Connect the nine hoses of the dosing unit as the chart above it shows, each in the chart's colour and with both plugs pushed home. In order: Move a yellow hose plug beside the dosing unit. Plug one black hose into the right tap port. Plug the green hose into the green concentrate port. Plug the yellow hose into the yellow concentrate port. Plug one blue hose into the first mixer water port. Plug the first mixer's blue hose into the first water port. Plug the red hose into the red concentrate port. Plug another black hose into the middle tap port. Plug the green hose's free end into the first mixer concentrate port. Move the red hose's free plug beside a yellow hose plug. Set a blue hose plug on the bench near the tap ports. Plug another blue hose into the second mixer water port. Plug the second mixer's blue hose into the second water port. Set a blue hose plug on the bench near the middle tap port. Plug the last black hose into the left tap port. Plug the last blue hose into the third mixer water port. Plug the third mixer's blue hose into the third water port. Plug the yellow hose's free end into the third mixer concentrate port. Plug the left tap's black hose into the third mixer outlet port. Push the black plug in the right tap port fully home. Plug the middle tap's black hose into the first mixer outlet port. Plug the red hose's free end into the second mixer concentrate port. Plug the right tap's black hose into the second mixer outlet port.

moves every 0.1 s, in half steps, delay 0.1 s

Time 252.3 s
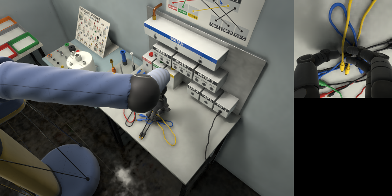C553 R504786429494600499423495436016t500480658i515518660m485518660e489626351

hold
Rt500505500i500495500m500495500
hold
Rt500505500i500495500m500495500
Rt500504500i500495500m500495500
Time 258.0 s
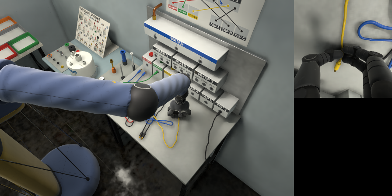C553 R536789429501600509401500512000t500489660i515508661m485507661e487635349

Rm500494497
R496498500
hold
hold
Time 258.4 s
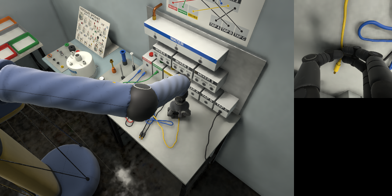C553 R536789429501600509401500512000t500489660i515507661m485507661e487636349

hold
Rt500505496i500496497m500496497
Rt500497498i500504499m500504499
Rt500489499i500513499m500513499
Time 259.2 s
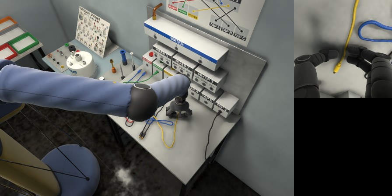C553 R536789429501600509401500512024t500476659i515522660m485522660e487636349

Ri500501500
hold
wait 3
R498492502500506500500
R500486506500510500500
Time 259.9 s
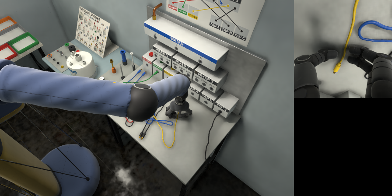C553 R536789429501600509401500512027t500474659i515524660m485523660e487636349

R502482512500516500500
R502482516500520498500
R504488520500522498500
R506492522500524500500
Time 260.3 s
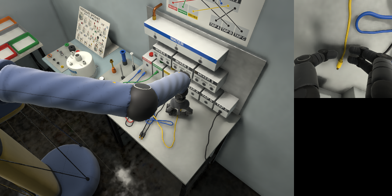C553 R537787431503600508403500525027t500474659i515524660m485523660e487636349

R508494524500524500500
R509494526500522500500
R509494526502522500500e501512532
R508498524502522500500
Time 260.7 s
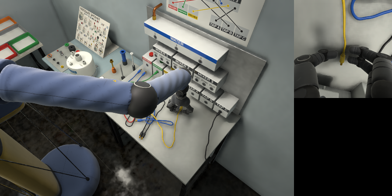C553 R539786437504600508409500541027t500474659i515524660m485523660e487638353

R504504516500514498500
R500508508
hold
hold
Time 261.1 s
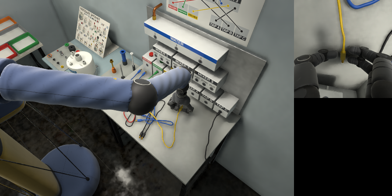C553 R541788440505600508413500549027t500474659i515524660m485523660e486640357

hold
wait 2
R496498498
hold
hold
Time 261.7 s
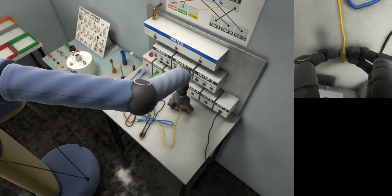C553 R541788439505600508412500548027t500474659i515524660m485523660e486640357

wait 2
R496500500
R496504500
R496506498
R496506498
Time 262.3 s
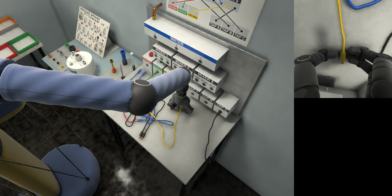C553 R540789439505600508412500548027t500474659i515524660m485523660e486640357

R496506498
R498494500
hold
hold
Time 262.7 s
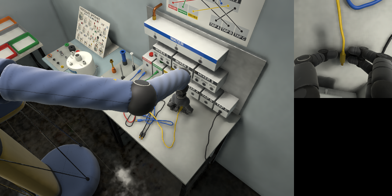C553 R540789439505600508412500548026t500475659i515523659m485523660e486641357

hold
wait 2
R498496498t500506500i500495501m500495500
Ri500495500
Ri500495500m500495500
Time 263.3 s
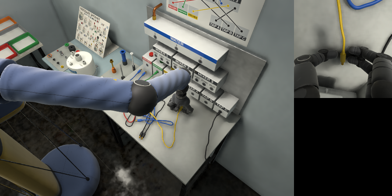C553 R540789439505600508412500548025t500476659i515523660m485523660e486641357

Rt500503500i500495500m500495500
Rt500503500i500495500m500495500
Ri500495500m500495500
Rt500504500i500495500m500498500
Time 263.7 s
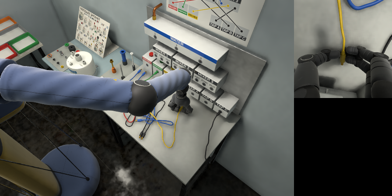C553 R541789439505600508412500548013t500481659i515516660m485516660e486641357

Rt500499499i500495500m500500499
R496498500i500495500
Rt500498499i500494499
R498500500i500495500
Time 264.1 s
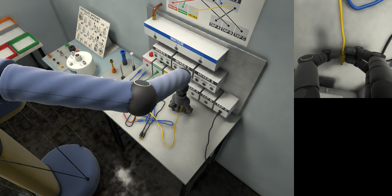C553 R540789439505600508412500548010t500481659i515512660m485516660e486641357

R498498500i500495500
Rt500502500i500499500
Rt500504499i500499499m500498500
R498500500t500505498i500499498m500497499
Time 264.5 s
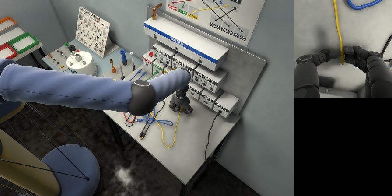C553 R540789439505600508412500548009t500480659i515507660m485516660e486641357

Ri500499499m500498499
hold
hold
R498496500t500504498i500497499m500497499
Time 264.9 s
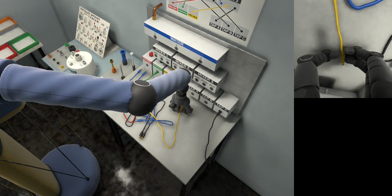C553 R540790439505600508412500548008t500481658i515508659m485515660e486641357

R498494500t500507497i500496498m500495498
R496490500i500495498
R496486500t500505498i500496499
R496486500t500505498i500496498
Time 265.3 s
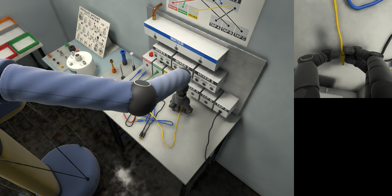C553 R540789439505600508413500548007t500482658i515508660m485515660e486641357

R496486500
R496488502
R498490502500500502500
hold
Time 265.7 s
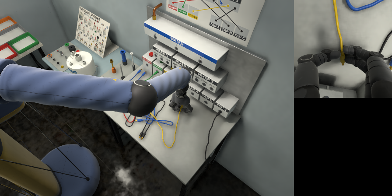C553 R540787439505600508413500548007t500482658i515508660m485515660e486639356

hold
hold
hold
R494490500
R492482502500502498500
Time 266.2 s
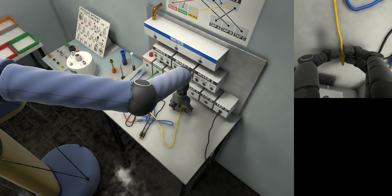C553 R540787439504600508413499548007t500482658i515508660m485515660e486639356

R490472506500504498500
R486464508502504500500
R482456512502504500500
R480450514502506498500
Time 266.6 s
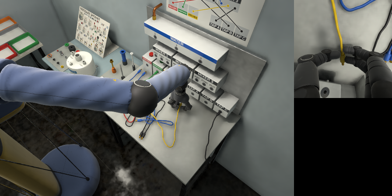C553 R538781440505599509414500551007t500482658i515508660m485515660e487637354

R474452523502508498500
R471458527502510500500
R467468535502512500500
R465478539502512498500e502498516
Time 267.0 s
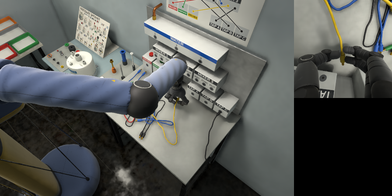C553 R533772445507599510417500556007t500482658i515508660m485515660e487633350

R463486543502512498500
R465490545502512498500
R463494545502512500500
R463492545502512500500
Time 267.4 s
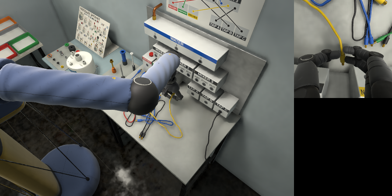C553 R526770454509599511423500564007t500482658i515508660m485515660e488633353

R463492543502512498500
R463492545502512498500
R465494547502512498500e499508534
R469498549502512498500
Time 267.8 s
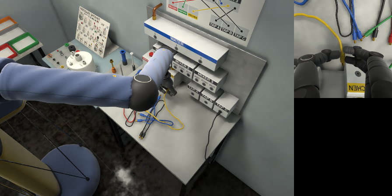C553 R519769464511599512429500570007t500482658i515508660m485515660e487635358

R473502549502512496500
R475504551502512496500
R481506542502510498500
R487508536502508498500
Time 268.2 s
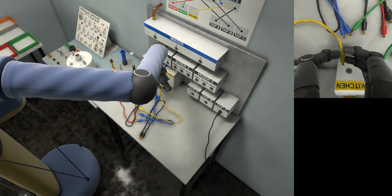C553 R514770474514598512435500576007t500482658i515508660m485515660e487638366

R493506526502506498500
R492502520
R494498510500502500500
hold
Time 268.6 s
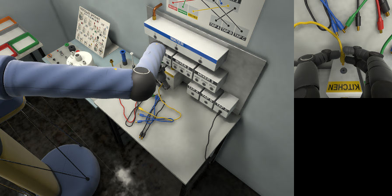C553 R513772479515598512438500578007t500482658i515508660m485515660e486640371

hold
hold
hold
hold
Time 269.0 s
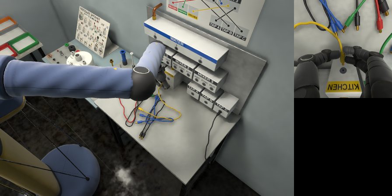C553 R513772480515598512438500579007t500482658i515508660m485515660e486640372

hold
hold
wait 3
R500496502
R504496506
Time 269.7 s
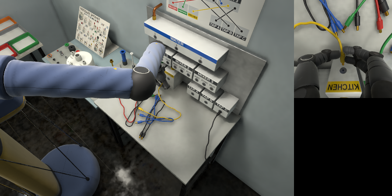C553 R513772480515598512438500579007t500482658i515508660m485515660e486640372

R506496510500498498500
R508494512
R508494512500498500500e498496518
R510494512500498500500
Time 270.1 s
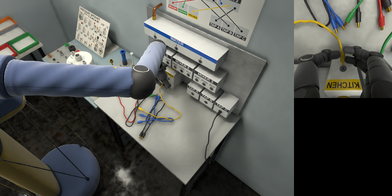C553 R515772482515598512437500578007t500482658i515508660m485515660e486640374

R510496510
R506496506500498500500
R502496504
hold
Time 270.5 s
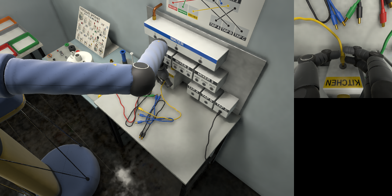C553 R517772483515598512436500577007t500482658i515508660m485515660e486639376

hold
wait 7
R498494498
R500494498
R502496500
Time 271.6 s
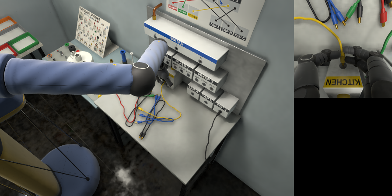C553 R517771483515598512436500577007t500482658i515508660m485515660e486639376

R502498502
R500496504
R500496504t500506497i500495498
R502496504t500507497m500494498
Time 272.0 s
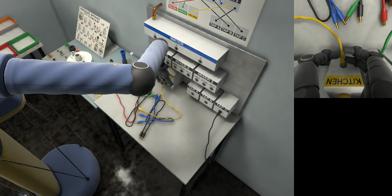C553 R518771484515598513436500577007t500482658i515508660m485515660e486639377

R502496506i500494497
R502496506t500508496m500493497
R498496500
hold
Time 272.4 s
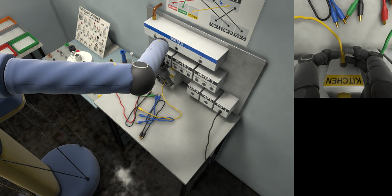C553 R518771484515598512436500577006t500483658i515507660m485516660e486639377

hold
hold
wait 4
R500496504
R502496506
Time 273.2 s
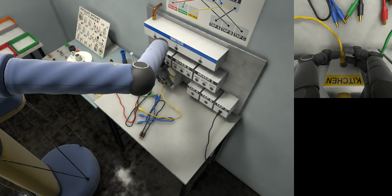C553 R518771484515598513436500577006t500483658i515507660m485516660e486639377

R502496504500498500500
R504496504500496500500
R504498504500496500500
R504496506500496500500
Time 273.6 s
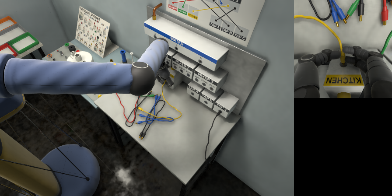C553 R518771484515598513435500576006t500483658i515507660m485516660e486639377

R504496506500496500500
R504496504500496500500
R504496504500496500500
R504496506500496500500
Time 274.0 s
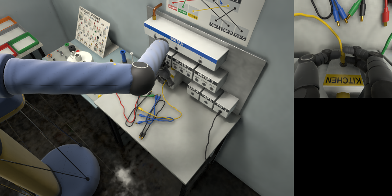C553 R519771484514598513432500574006t500483658i515508660m485516660e486639377

R504496506500496500500
R504496504500496500500
hold
R502496506
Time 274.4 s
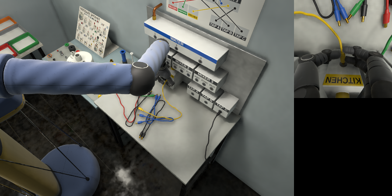C553 R519771484514598514430500571006t500483658i515508660m485516660e486639377

hold
hold
R502496506500504500500
R500496506500506500500
R500496506498506500500
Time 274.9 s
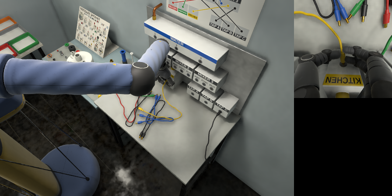C553 R519771484514598514430500572006t500483658i515508660m485516660e486639377

R500496506498508500500
R498496506498508500500
R498496508500508500500
R498494506500508502500
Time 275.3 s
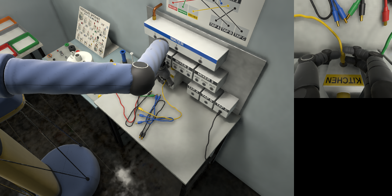C553 R519771484515598512434500575006t500483658i515507660m485516660e486640378

R498494506498506502500
R498494506498504500500
hold
hold
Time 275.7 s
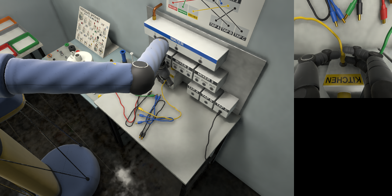C553 R518771485515598511437500578006t500483658i515508660m485515660e485640379

hold
R500496504
hold
R498496502
R496496502
hold
R494496500
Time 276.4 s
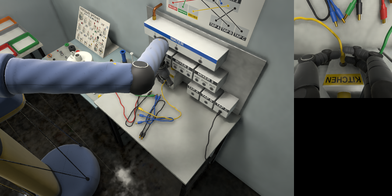C553 R518771485515598511438500578006t500483658i515508660m485515660e485640378

R496494500
R498494502t500506497i500495497m500494498
R500496502
R500496504
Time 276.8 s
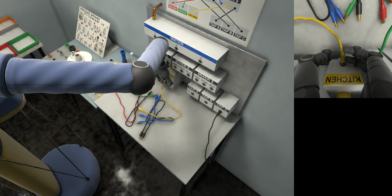C553 R518771485515598511438501578006t500483658i515508660m485515660e485640378

R500496504t500507497
Ri500494497m500493497
R500498502t500508496
R500498498
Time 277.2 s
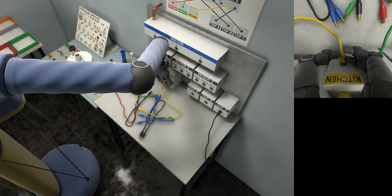C553 R518771485515598511438500578006t500483659i515507660m485515660e485640379

hold
R498500498
R498502498
R500500498
